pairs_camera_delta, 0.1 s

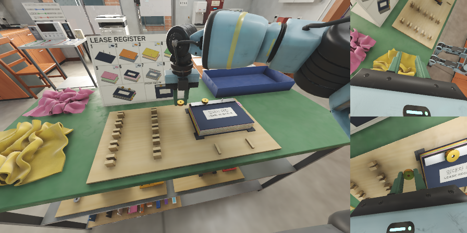R 22 -58 463, 0 72 69, 100 -7 7, 27. L -432 -34 240, 55 38 75, 46 61 -64, 36. Base. Head -7 44. Camera 365, 0 -72 -70

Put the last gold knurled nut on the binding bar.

R: position x=+53 y=-13 z=+5 rotation rx=+0.0 ry=+1.1 rz=+1.0 grip=-27 | L: position x=+1 y=+0 z=+0 rotation rx=+0.0 ry=+0.0 rz=+0.0 | base forward=+0 left=+0 turn_left=+0.0
